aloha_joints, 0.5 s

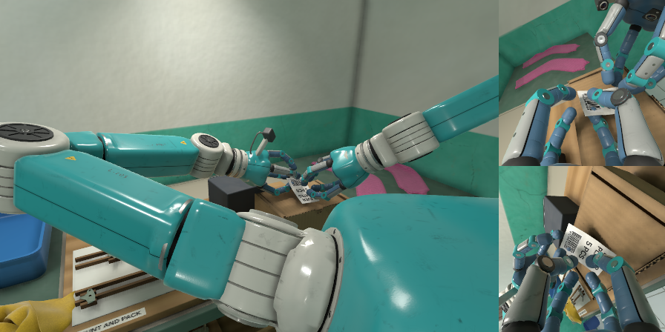R joints 134 23 -101 104 -119 25 127, 400 196 140, 36 70 -61, -83 -7 -56, 18, tips 0 -16 123, 16 0 124, 0 16 123, -15 0 123. L joints 61 104 -59 128 -14 21 -139, 440 241 141, 44 -82 -35, -74 -56 37, 24, tips 0 18 123, 19 0 123, 0 -19 123, -18 0 123. Torso joints 294. Base. Camera -200 258 415, 92 11 -37, 12 -99 0
[1.071, 1.817, -1.037, 2.233, -0.243, 0.373, -2.434, 0.19, 0.000, 0.018, 0.123, 0.019, 0.000, 0.123, 0.000, -0.019, 0.123, -0.018, 0.000, 0.123, 2.345, 0.399, -1.761, 1.812, -2.076, 0.434, 2.209, 0.15, 0.000, -0.016, 0.123, 0.016, 0.000, 0.124, 0.000, 0.016, 0.123, -0.015, 0.000, 0.123, 0.294, 0.000, 0.000, 0.000]

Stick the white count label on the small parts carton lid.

[1.069, 1.822, -1.038, 2.250, -0.245, 0.354, -2.430, 0.19, 0.000, 0.018, 0.123, 0.019, 0.000, 0.123, 0.000, -0.019, 0.123, -0.019, 0.000, 0.123, 2.337, 0.397, -1.758, 1.811, -2.085, 0.439, 2.211, 0.14, 0.000, -0.016, 0.123, 0.015, 0.000, 0.124, 0.000, 0.016, 0.124, -0.015, 0.000, 0.123, 0.294, 0.000, 0.000, 0.001]
